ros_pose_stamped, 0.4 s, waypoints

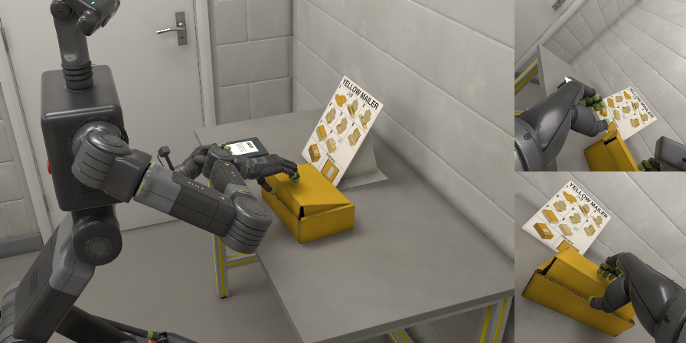R 483 10 912, 50 6 -86, 86 9 50, 50, tips 15 15 124, 21 80 125, 4 79 125, -12 80 122, -28 82 109. L 366 165 947, 98 -19 5, -19 -98 -5, 24, tips 15 -27 125, 21 -67 126, 4 -66 125, -13 -67 121, -27 -68 110. Base. Camera 24 -1335 1802, 24 82 -51, 96 -29 -3
right_pose: {position: {x: 0.4833, y: 0.0104, z: 0.9123}, orientation: {x: 0.645, y: 0.718, z: 0.195, w: 0.174}}
right_gripper: {position: 0.0499}
right_thumb: {thumb_x: 0.0150, thumb_y: 0.0146, thumb_z: 0.1245}
right_index: {index_x: 0.0213, index_y: 0.0796, index_z: 0.1254}
right_middle: {middle_x: 0.0039, middle_y: 0.0794, middle_z: 0.1253}
right_ring: {ring_x: -0.0124, ring_y: 0.0802, ring_z: 0.1215}
right_little: {little_x: -0.0278, little_y: 0.0823, little_z: 0.1092}
left_pose: {position: {x: 0.3659, y: 0.1647, z: 0.9468}, orientation: {x: 0.684, y: -0.083, z: 0.723, w: 0.053}}
left_gripper: {position: 0.0244}
left_thumb: {thumb_x: 0.0149, thumb_y: -0.0272, thumb_z: 0.1246}
left_index: {index_x: 0.0209, index_y: -0.0667, index_z: 0.1258}
left_middle: {middle_x: 0.0042, middle_y: -0.0664, middle_z: 0.1254}
left_ring: {ring_x: -0.0126, ring_y: -0.0667, ring_z: 0.1213}
left_little: {little_x: -0.0275, little_y: -0.0685, little_z: 0.1096}
base: {forward: 0.0000, left: 0.0000, turn_left: 0.000}

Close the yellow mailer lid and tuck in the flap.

right_pose: {position: {x: 0.4749, y: 0.0096, z: 0.9058}, orientation: {x: 0.656, y: 0.730, z: 0.143, w: 0.125}}
right_gripper: {position: 0.0517}
right_thumb: {thumb_x: 0.0151, thumb_y: 0.0140, thumb_z: 0.1245}
right_index: {index_x: 0.0213, index_y: 0.0799, index_z: 0.1253}
right_middle: {middle_x: 0.0038, middle_y: 0.0796, middle_z: 0.1252}
right_ring: {ring_x: -0.0124, ring_y: 0.0806, ring_z: 0.1215}
right_little: {little_x: -0.0277, little_y: 0.0823, little_z: 0.1092}
left_pose: {position: {x: 0.3659, y: 0.1646, z: 0.9468}, orientation: {x: 0.684, y: -0.083, z: 0.723, w: 0.053}}
left_gripper: {position: 0.0242}
left_thumb: {thumb_x: 0.0152, thumb_y: -0.0272, thumb_z: 0.1246}
left_middle: {middle_x: 0.0042, middle_y: -0.0657, middle_z: 0.1254}
left_ring: {ring_x: -0.0126, ring_y: -0.0661, ring_z: 0.1214}
left_little: {little_x: -0.0276, little_y: -0.0685, little_z: 0.1096}
base: {forward: 0.0001, left: 0.0002, turn_left: 0.000}
